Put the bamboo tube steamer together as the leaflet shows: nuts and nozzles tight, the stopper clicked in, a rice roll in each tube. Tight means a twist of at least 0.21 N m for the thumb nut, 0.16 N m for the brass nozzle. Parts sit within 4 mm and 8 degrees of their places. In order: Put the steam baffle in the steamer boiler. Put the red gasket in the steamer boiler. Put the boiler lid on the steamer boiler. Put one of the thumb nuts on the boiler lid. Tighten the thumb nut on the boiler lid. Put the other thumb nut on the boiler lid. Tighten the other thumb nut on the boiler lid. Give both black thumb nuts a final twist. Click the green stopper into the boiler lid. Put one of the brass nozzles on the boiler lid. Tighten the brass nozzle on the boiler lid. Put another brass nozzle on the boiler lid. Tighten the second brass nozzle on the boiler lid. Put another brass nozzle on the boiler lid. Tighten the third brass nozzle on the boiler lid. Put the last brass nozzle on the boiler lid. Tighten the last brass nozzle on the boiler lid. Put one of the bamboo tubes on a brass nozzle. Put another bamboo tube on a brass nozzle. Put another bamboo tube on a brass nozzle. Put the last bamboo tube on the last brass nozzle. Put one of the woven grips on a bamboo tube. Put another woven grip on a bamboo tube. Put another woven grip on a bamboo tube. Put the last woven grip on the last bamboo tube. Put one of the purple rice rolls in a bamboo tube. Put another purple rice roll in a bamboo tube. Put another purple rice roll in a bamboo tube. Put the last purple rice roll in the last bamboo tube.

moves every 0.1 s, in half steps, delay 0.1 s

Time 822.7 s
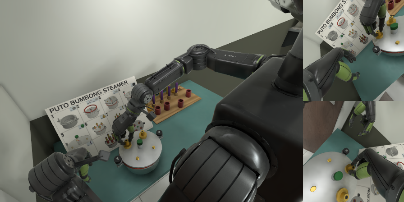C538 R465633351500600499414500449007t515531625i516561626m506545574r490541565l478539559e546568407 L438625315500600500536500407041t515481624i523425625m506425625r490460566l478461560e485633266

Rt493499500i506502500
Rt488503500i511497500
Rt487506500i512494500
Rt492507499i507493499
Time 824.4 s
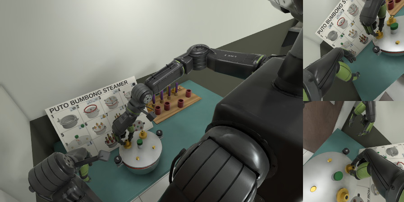C538 R465633351500600499414500449005t513533625i516560626m506545574r490541565l478539559e546568407 L438626315500600500536500407041t515481624i523425625m506425625r490460566l478461560e485633266

Rt503496500i499505500
Rt501496500
Rt496498500i504503500
Rt489501500i509499500
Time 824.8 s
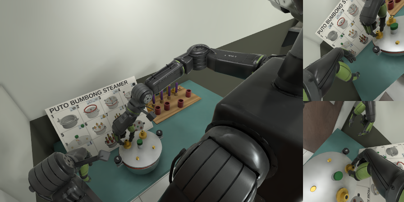C538 R465633351500600499414500450011t516529625i515564626m506545574r490541565l478539559e546568407 L438625315500600500536500407041t515481624i523425625m506425625r490460566l478461560e485633266

Rt486505500i512495500
Rt490507500i510493500
Rt497508500i504493500
Rt504508500i498493499
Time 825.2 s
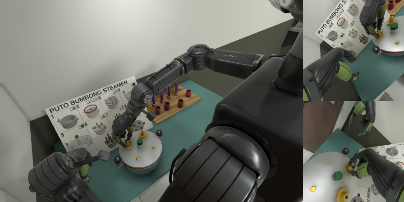C538 R465633351500600499414500450004t502533625i529559626m506545574r490541565l478539559e546568407 L438626315500600500536500407041t515481624i523425625m506425625r490460566l478461560e485633266

Rt507508499i495492498
Rt507505500i496495499
Ri497497499
Rt507504500i497497499
Rt508504499i496497498
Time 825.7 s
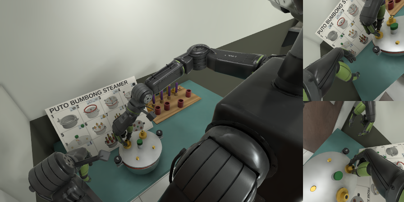C538 R465633351500600499414500450000t504537625i525555626m506545574r490541565l478539559e546568407 L438625315500600500536500407041t515481624i523425625m506425625r490460566l478461560e485633266

Rt509503498i495498498
Rt510504498i495497498
Rt510505498i495497498
Rt510506499i496495499
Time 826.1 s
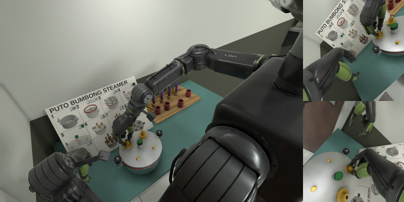C538 R465633351500600499414500449003t508534625i521558626m506545574r490541565l478539559e546568407 L438626315500600500536500407041t515481624i523425625m506425625r490460566l478461560e485633266

hold
Rt505500500i498501500
Rt503497500i498504500
Rt503496500i499505500
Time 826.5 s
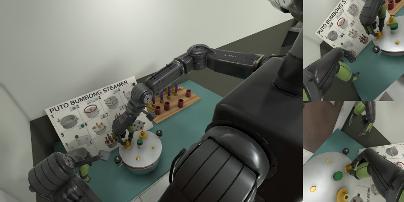C538 R465633351500600499414500449006t514532625i516560626m506545574r490541565l478539559e546568407 L438626315500600500536500407041t515481624i523425625m506425625r490460566l478461560e485633266

Rt498497500i502504500
Rt492500500i508501500
Rt487504500i512497500
Rt488507500i512494500
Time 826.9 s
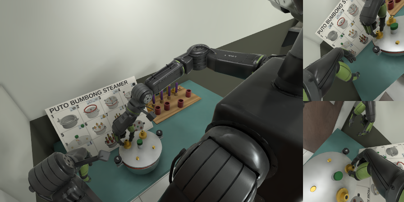C538 R465633351500600499414500450011t513528625i518565626m506545574r490541565l478539559e546568407 L438626315500600500536500407041t515481624i523425625m506425625r490460566l478461560e485633266

Rt494507499i506493499
Rt501508499i499492499
Rt506508499i495492498
Rt506507499i495493498
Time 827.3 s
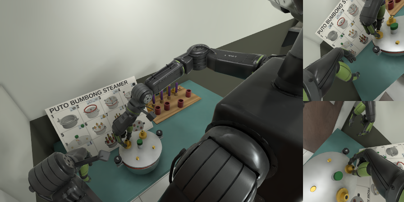C538 R465633351500600499414500450000t502536625i529557626m506545574r490541565l478539559e546568407 L438626315500600500536500407041t515481624i523425625m506425625r490460566l478461560e485633266

Rt506504500i497496499
Rt506503500i497497499
Rt508502500i497497499
Rt509503499i496497498
Rt509503499i495497498
